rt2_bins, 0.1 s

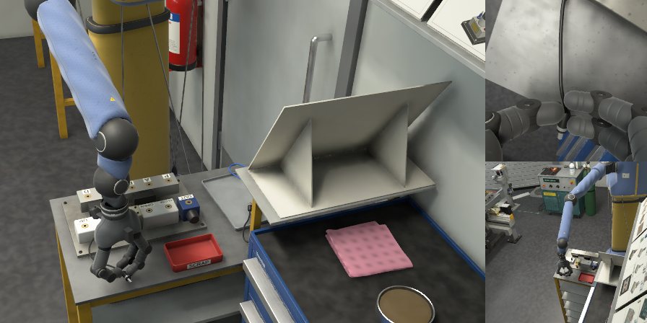R 950 -617 32, 7 1 -100, -17 99 0, 1, tips 0 -14 159, 15 7 159, -15 12 160. Base. Camera 1937 -1089 1116, -63 52 -57, 60 80 6

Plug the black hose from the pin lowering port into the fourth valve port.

0 128 128 128 128 128 128 255 128 128 128 128 128 128 128 128 128 128 128 128
